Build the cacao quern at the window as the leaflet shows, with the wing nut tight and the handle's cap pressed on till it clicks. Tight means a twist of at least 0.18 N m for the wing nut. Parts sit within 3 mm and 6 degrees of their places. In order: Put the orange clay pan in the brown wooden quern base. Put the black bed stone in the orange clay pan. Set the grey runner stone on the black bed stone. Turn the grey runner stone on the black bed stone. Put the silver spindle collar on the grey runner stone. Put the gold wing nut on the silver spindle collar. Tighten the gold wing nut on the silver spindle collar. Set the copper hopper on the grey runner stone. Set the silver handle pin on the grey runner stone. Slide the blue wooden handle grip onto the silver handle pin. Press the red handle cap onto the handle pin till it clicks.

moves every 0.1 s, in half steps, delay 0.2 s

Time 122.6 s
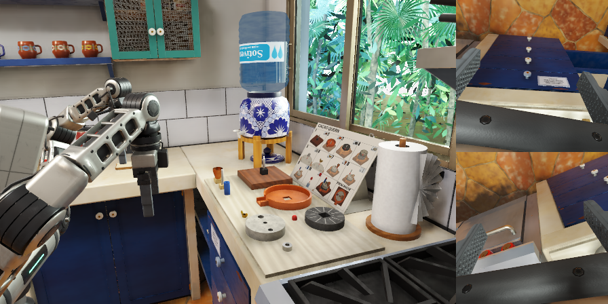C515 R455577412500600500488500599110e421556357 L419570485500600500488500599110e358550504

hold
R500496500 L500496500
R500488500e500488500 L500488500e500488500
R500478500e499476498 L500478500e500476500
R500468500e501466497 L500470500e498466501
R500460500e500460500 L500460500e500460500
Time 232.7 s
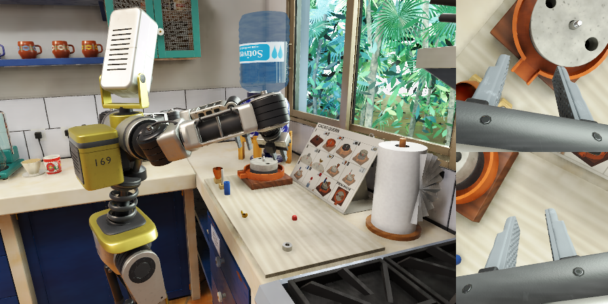C515 R549590528532581549584499445030e525530433 L520593587523594524571501430050e440559593

R483500430497504504500 L499502476493510508500
R485502429496504502500 L499502476494510510500
R487502428495504503500 L501500475494512510500
R490500429497504504500 L500500478494512510500
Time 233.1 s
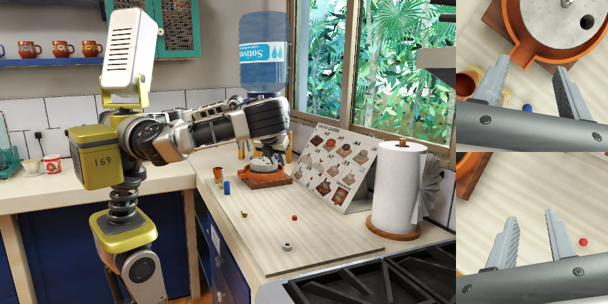C515 R545589512532582546582500443030e521532418 L520593582518597516565501424050e442558591

R488500430497504504500 L500500478494512510500
R487502428496504502500 L499500476494512510500
R487504428496506502500 L500500478495512509500
R487502428496506502500 L499502476494512510500
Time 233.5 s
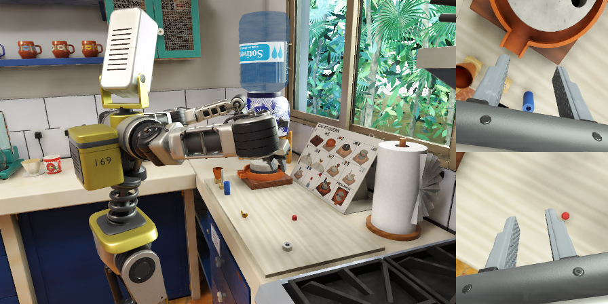C515 R542589496532584543581500441030e514538403 L520593576512599510557501418050e445557588

R487502428496504502500 L499502476494512510500
R487504428497504504500 L499500476493512508500
R488504430497504504500 L500498478495510507500
R490502434496504502500 L499498480495510509500
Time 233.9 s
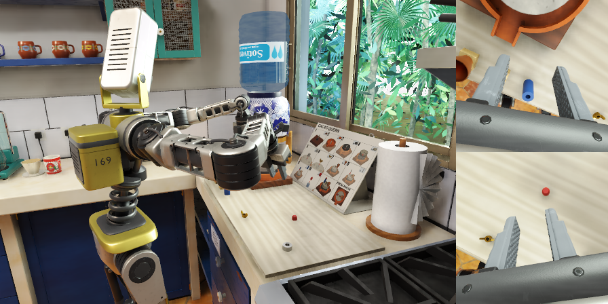C515 R540590480533585541578500438030e503549390 L520593571506600505549501413050e448556585

R491502446e456546479 L498500483495508507500
R493502463498502501500 L498500487496506504500
R496502482
hold
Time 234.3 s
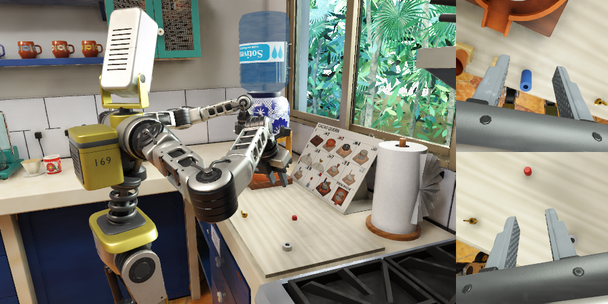C515 R537590466533586538577500436030e490562382 L519593566500600500543500410050e451555581

hold
hold
B500500498
B500500491
B500500481
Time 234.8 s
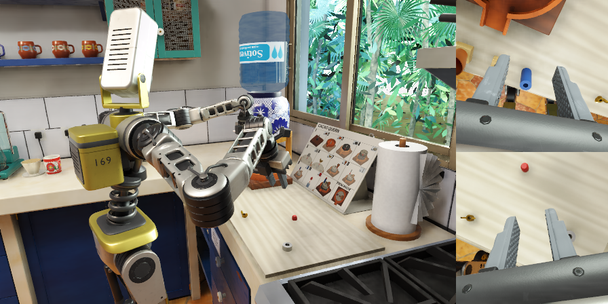C515 R537590466533587538576500436030e490562382 L519593566500600500542500409050e451555581

B500500471
R501494497 L501494497 B500500461
B500500453
R499498498 L501498497 B500500445
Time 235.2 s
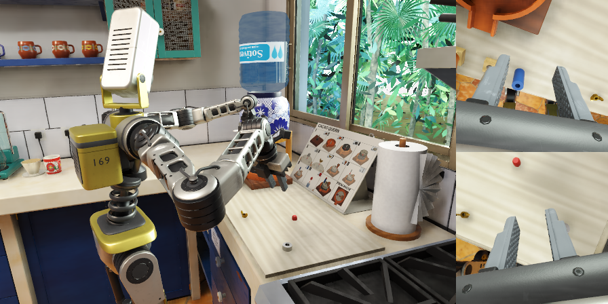C515 R536590459535587536573500431030e484562378 L524593561500600500537500407050e456555579

R499500498 B500500438
B500500433
R499500498500502500500 L499500498 B500500428
B500500425
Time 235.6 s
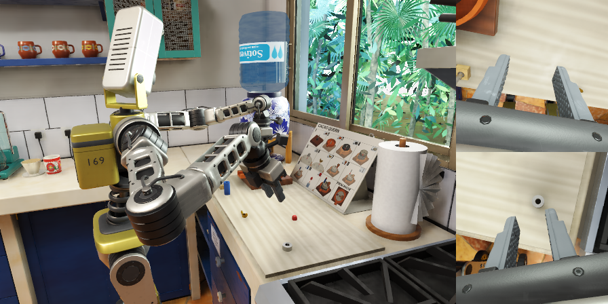C515 R530590438540587530560500420030e465562367 L535592541500600500521500402050e471555570

B500500423
B500500422
B500500422
B500500424
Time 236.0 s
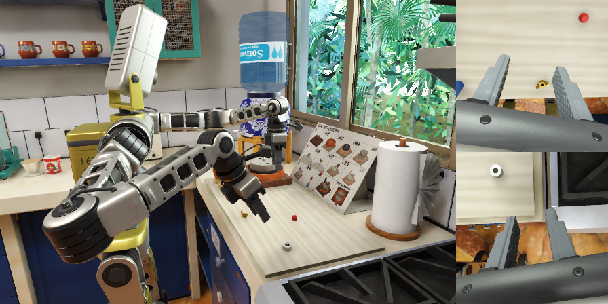C515 R516589412546587520540500408030e436562358 L544592511500600500499500400050e489555554

B500500428
B500500432
B500500438
B500500444
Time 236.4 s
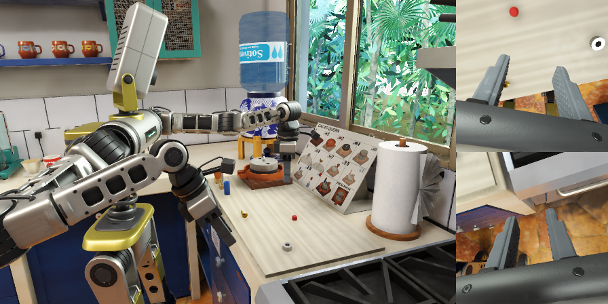C515 R496590390550586508517500401030e406562356 L547592479500600500475500403050e503555534

B500500452
L501500502 B500500460
R503500501 B500500470
B500500479
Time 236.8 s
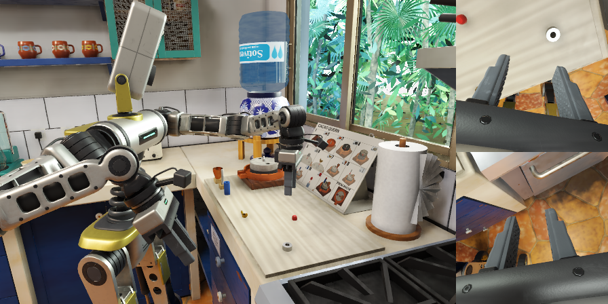C515 R478590377550586500500500400030e384562359 L544592456500600500459500409050e511555517

L501500502 B500500489
R501506502 L501506502
L501506502
hold
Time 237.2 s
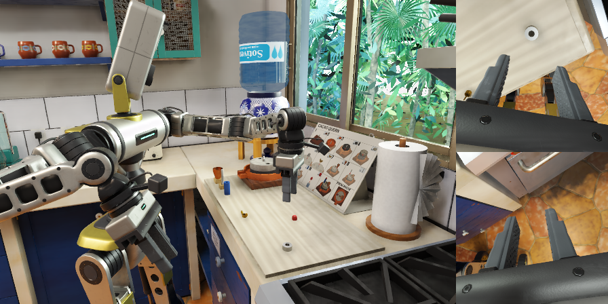C515 R471590373550586496493500400030e375562362 L541592447500600500452500412050e513555511

R500500500500498500500
hold
hold
L500508500
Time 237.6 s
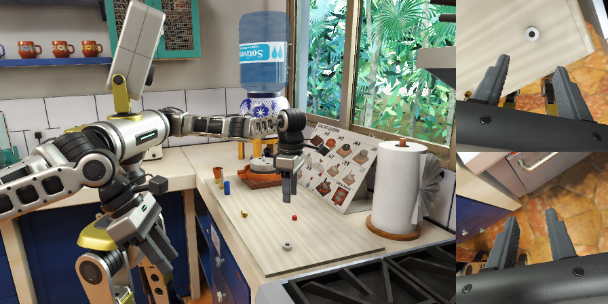C515 R471590373550587496493500400030e375562362 L541593447500600500452500412050e513555511

L500518500
L500532500
L498542501
L499548503
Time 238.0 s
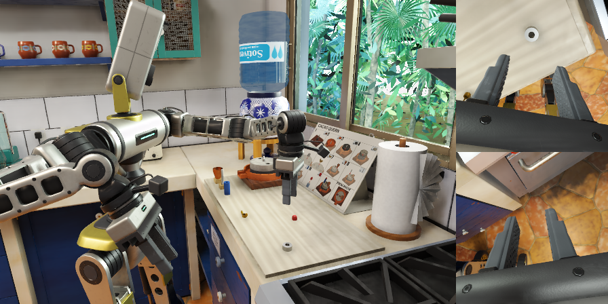C515 R471590373550587496494500400030e375562362 L541595447500600500452500412050e513556511

L499550503
L497552499
L496552497
L496552500
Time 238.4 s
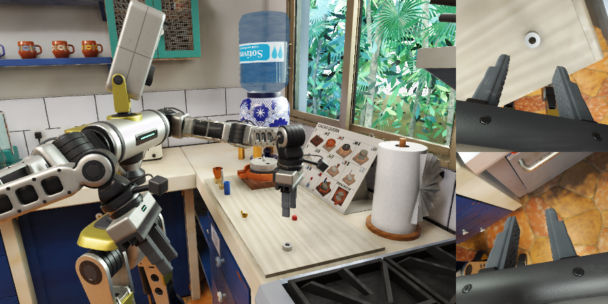C515 R471590373550587496494500400030e375562362 L541605447500600500452500412050e513562513

L496550502
L498548501
L502544499500498500500
L500536500
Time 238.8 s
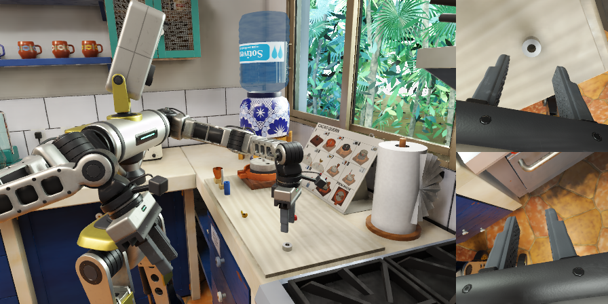C515 R471590373550587496494500400030e375562362 L540617447500600500452500412050e512568513

L500526500
L500514500
L500504500
hold
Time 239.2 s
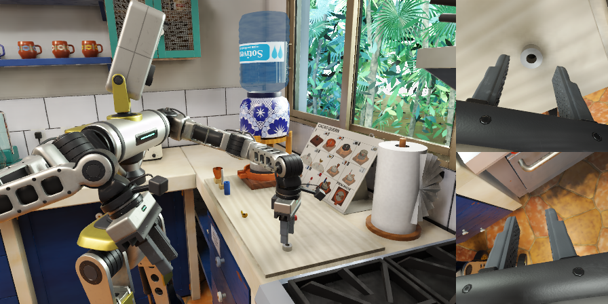C515 R471590373550587496493500400030e375562362 L540625447500600500453500412050e511571513

hold
L500504500
L502508499
L502512499
L500516500
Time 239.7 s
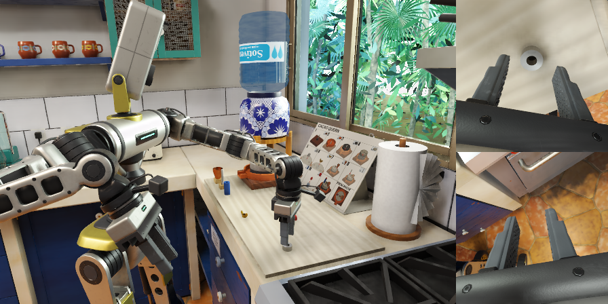C515 R471590373550587496494500400030e375562362 L540626447500600500453500412050e510572513

L501520502
L501520502
L500518500
L500516500
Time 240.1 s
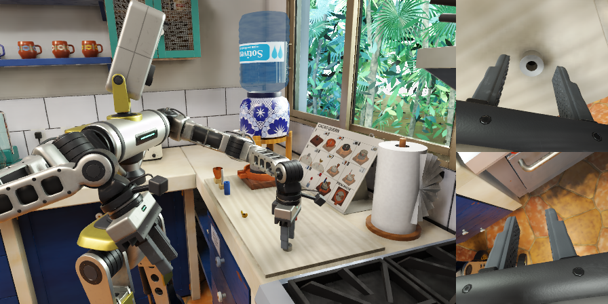C515 R471590373550587496494500400030e375562362 L541629447500600500453500412050e510573512

L500514500
L500510500
hold
hold
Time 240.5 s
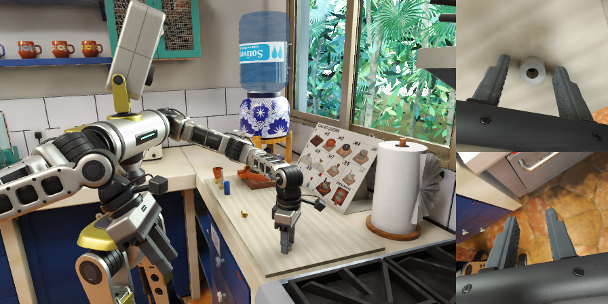C515 R471590373550587496494500400030e375562362 L541633447500600500453500412050e509574512

hold
L500500500500500500460
hold
hold
hold
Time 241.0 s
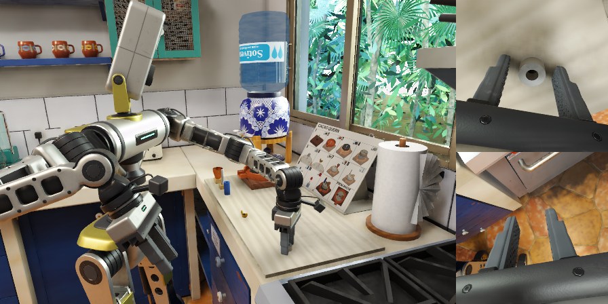C515 R471590373550587496494500400030e375562362 L541633447500600500453500412035e509575512

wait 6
L499486507
L499472516500498500500
L497456526
L494448534500496500500
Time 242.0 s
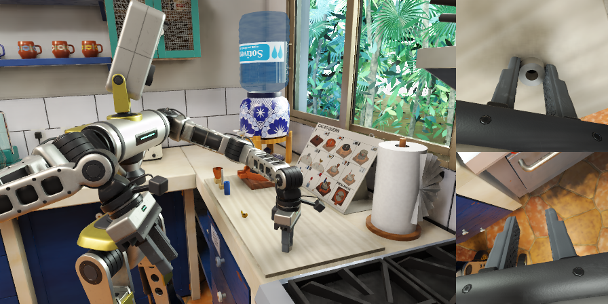C515 R471590373550587496494500400030e375562362 L541632448500600500453500412027e510574513

L495448545500494500500
L499456552500494500500
L501466562501492502500
L501474571501490502500
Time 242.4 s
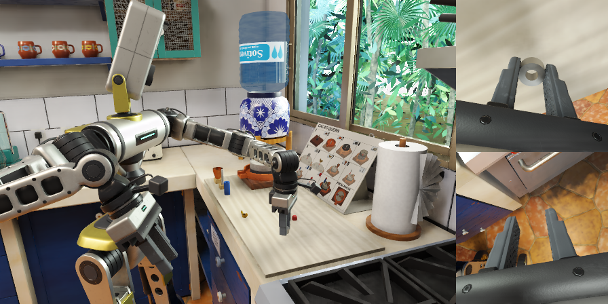C515 R471590373550587497494500400030e375562362 L540622456500600500456500410027e513571523

L501478575500490500500
L501480575500490500500e495504567
L500482573501490502500
L500482572501490502500
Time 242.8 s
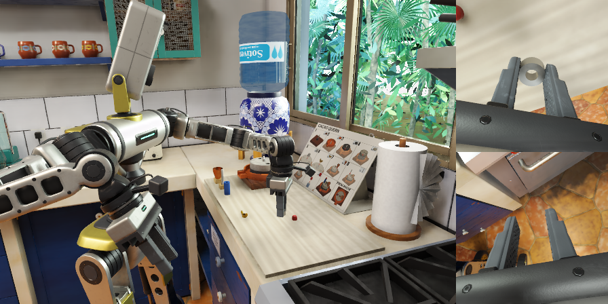C515 R471590373550587497494500400030e375562362 L540615471501600500462500407027e514570538

L500482573501490502500
L501482575501490502500
L503482574500490500500
L501482575500490500500
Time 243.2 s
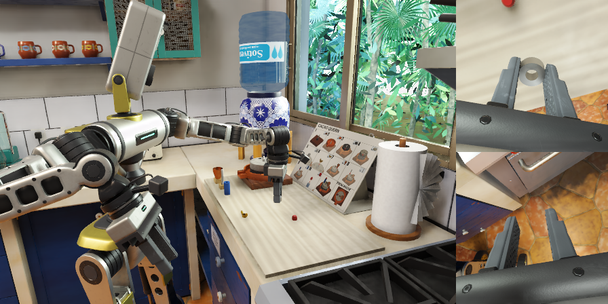C515 R471590373550587497494500400030e375562362 L540611487500600500470500405027e511570552

L502482577502490499500
L502482577502490499500
L502482577501490502500
L502482577501490502500
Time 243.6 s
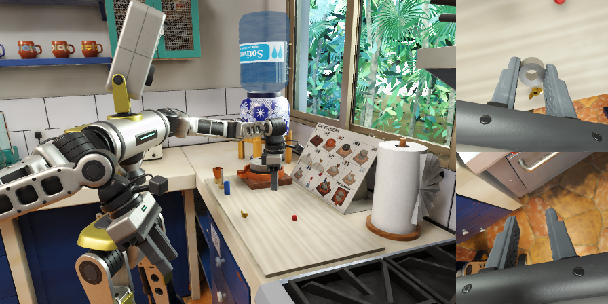C515 R471590373550587497494500400030e375562362 L540607504501600500477500403027e507567566

L501482575500490500500
L500482576500490500500
L500482578500490500500
L502484577500490500500
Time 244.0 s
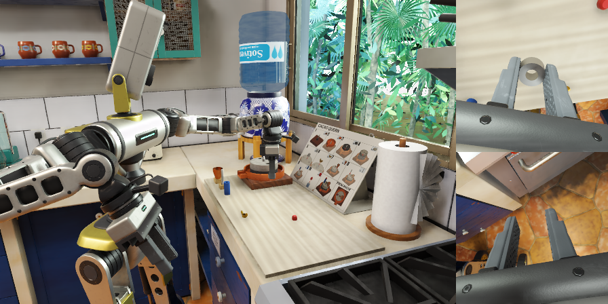C515 R471590373550587497494500400030e375562362 L540603521500600500485500401027e500564579

L502484577500490500500
L500484578501490502500
L500486578501490502500
L501490575502490499500
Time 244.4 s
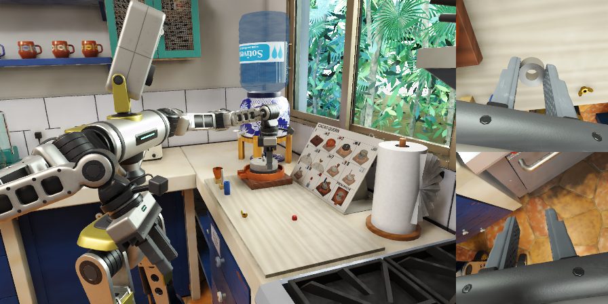C515 R471590373550587497494500400030e375562362 L540599538501600500493500400027e491560589

L501496575500488500500
L501500575500488500500
L504502576500488500500
L505504578502486499500
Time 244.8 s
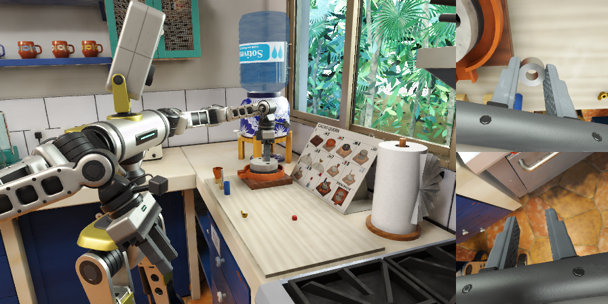C515 R471590373550587497494500400030e375562362 L540597556500600500501500400027e482556596

L503504579502486499500
L502504577500488500500
L503504574500488500500
L503506570500488500500
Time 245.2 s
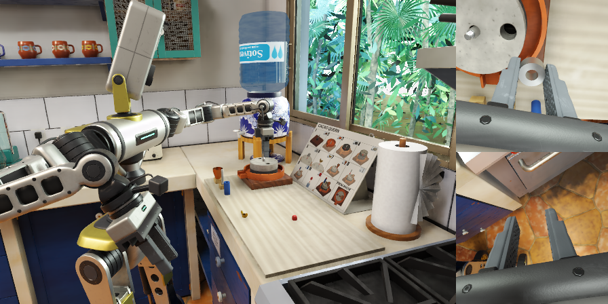C515 R471590373550587497494500400030e375562362 L541598573500600500511500401027e475553601

L503506556502490499500
L503506538502494499500
L501502520
hold
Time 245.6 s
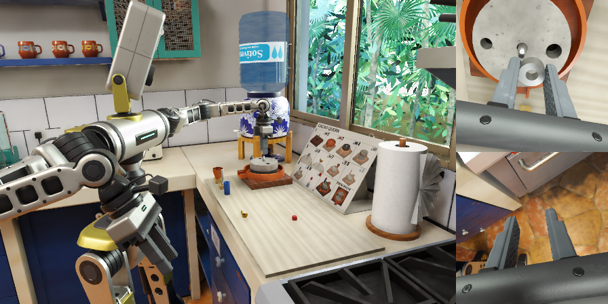C515 R471590373550587496494500400030e375562362 L541599588500600500520500402027e471551602

hold
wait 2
L502502499
L501504497
L500506500
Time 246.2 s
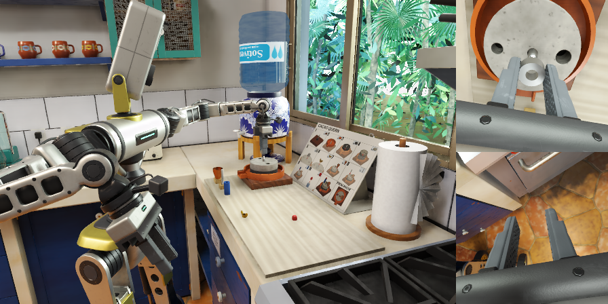C515 R471590373550587496494500400030e375562362 L541600590500600500520500402027e470551603

L500506500
L502508499
L502510499
L500510500
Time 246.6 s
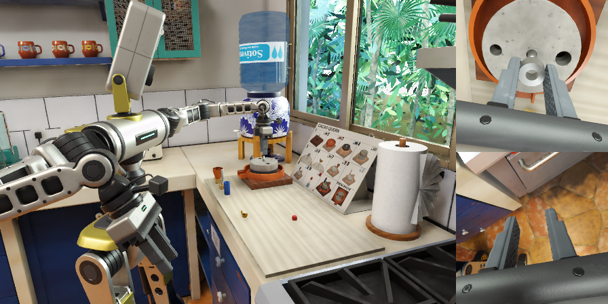C515 R471590373550587496494500400030e375562362 L541601590500600500520500402027e470551603

L500510500
L500510500
L500510500
L500508500
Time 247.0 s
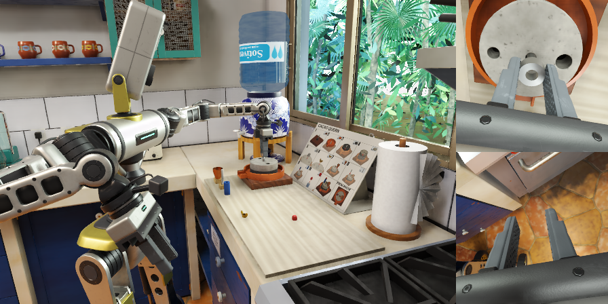C515 R471590373550587496494500400030e375562362 L541603590500600500520500402027e470551603

L500508500
L500510500
L500510500
L500508500
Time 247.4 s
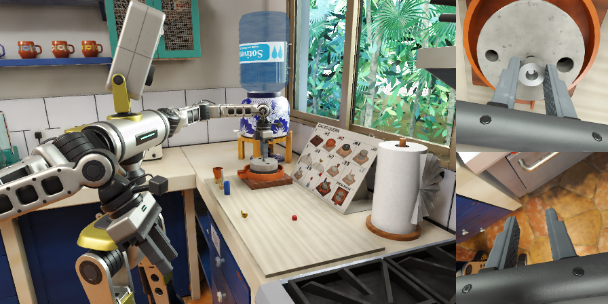C515 R471590373550587496494500400030e375562362 L542605590500600500520500402027e470551603

L500508500
L502510499
L502510499
L500508500
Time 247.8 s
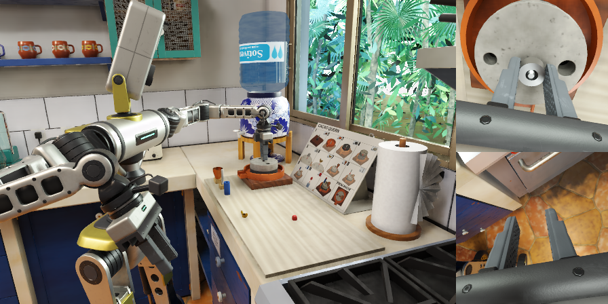C515 R471590373550587496494500400030e375562362 L542607590500600500520500402027e470551602

L500508500
L500506500
L500504500
hold
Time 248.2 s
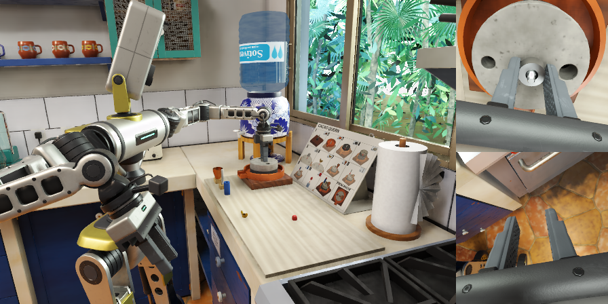C515 R471590373550587496494500400030e375562362 L542609590500600500520500402027e470551602

L500500500
L500498500
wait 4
L500498500500500500515
hold
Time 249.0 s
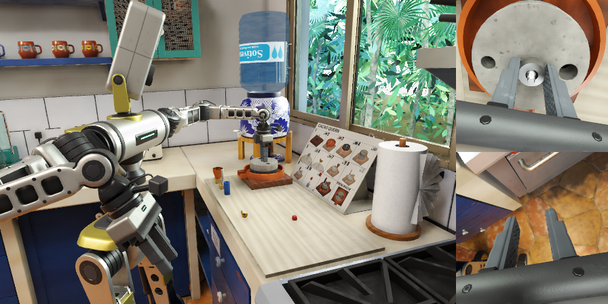C515 R471590373550587496494500400030e375562362 L542609590500600500520500402027e470551602

hold
hold
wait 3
L500492500
L498482501
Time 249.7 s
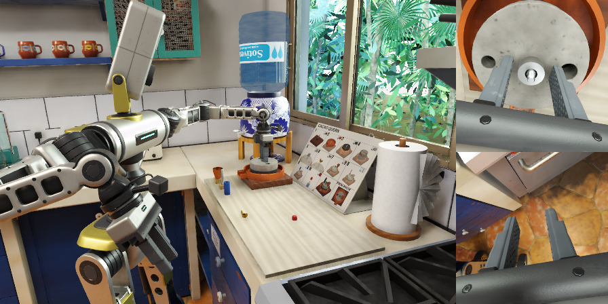C515 R471590373550587496494500400030e375562362 L542609590500600500520500402042e470551602

L498472501
L500466500
L500460500
L501460497
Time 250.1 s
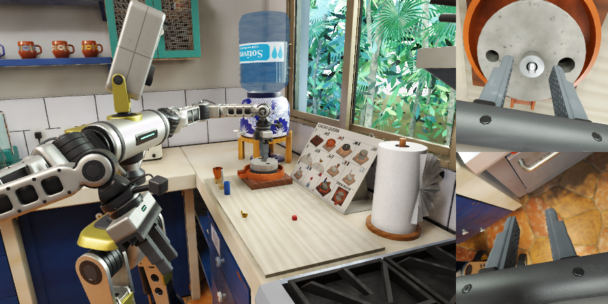C515 R471590373550587496494500400030e375562362 L541604590500600500520500402042e470551603

L499476498
L500492500
hold
hold
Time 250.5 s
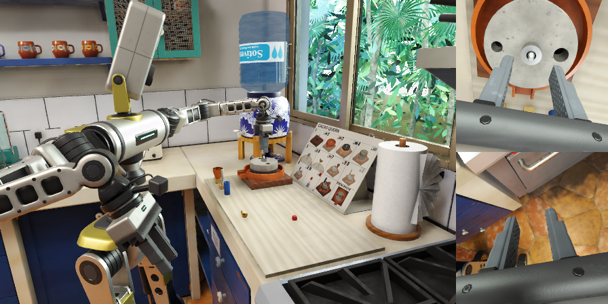C515 R471590373550587496494500400030e375562362 L541598590500600500520500402042e471551602

L498498487498504501500
L493498472498508501500
L489498454500514500500
L486496440502518499500
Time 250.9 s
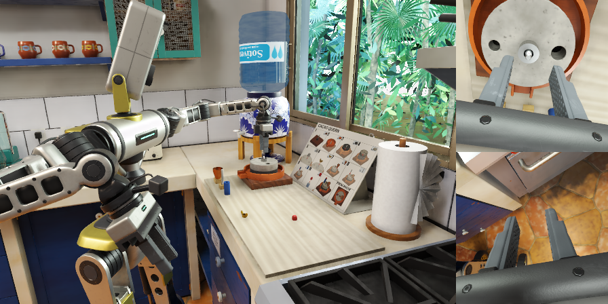C515 R471590373550587496494500400030e375562362 L541597588500600500518500402042e471551602

L484496432500520500500
L482498431500520500500
L480500432500520500500
L480504432498522501500
